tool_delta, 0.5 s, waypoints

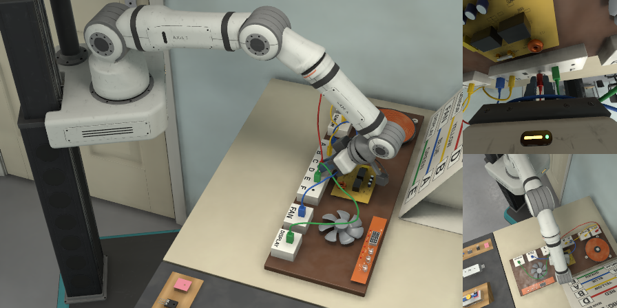R 190 1323 1439, -56 71 42, -60 1 -80, 13. Base. Camera 1399, -2 66 75, 100 4 0

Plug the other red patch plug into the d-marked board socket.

R510500510500500500487 B500500500
